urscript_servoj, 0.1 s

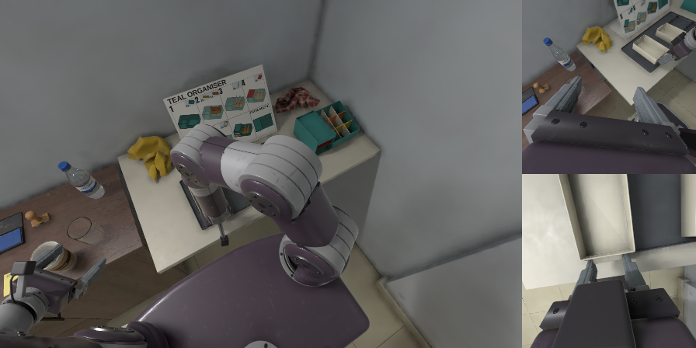R joints -28 34 65 83 25 -21 3, 365 -62 73, 32 0 -95, 0 -100 0, 49. L joints 54 10 41 126 91 51 -17, 335 275 304, 66 -42 -63, -69 -67 -27, 94. Torso joints 882. Base. Head -30 59. Camera 0 -31 922, 44 -26 -86, -50 -87 0
servoj([-0.4940, 0.5998, 1.1321, 1.4519, 0.4400, -0.3668, 0.0601]) # right
rq_move(122) # right
servoj([0.9493, 0.1737, 0.7242, 2.2034, 1.5885, 0.8926, -0.3054]) # left
rq_move(0) # left
set_torso([0.882])
set_base([0.000, 0.000, 0.0000])
set_head([-0.5237, 1.0305])

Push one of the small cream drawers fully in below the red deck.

servoj([-0.3379, 0.4915, 1.2283, 1.5384, 0.2828, -0.4457, 0.0874]) # right
rq_move(149) # right
servoj([0.9478, 0.1723, 0.7247, 2.2043, 1.5908, 0.8916, -0.3060]) # left
set_base([0.000, 0.000, -0.0003])
